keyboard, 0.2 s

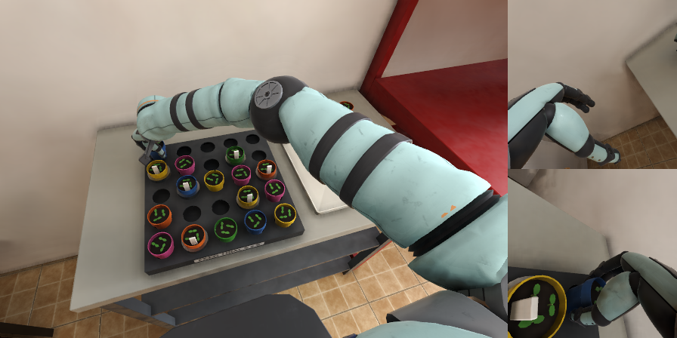R -266 501 447, 8 98 16, -87 -1 49, 36, tips 12 10 105, 18 58 106, 3 61 104. L -453 293 192, 0 100 0, 54 0 -84, 68, tips 13 1 105, 18 -80 106, 3 -80 106. Base. Head -18 48. Camera 555, 2 79 61, 100 -3 0

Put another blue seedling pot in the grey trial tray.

R> f5 x15
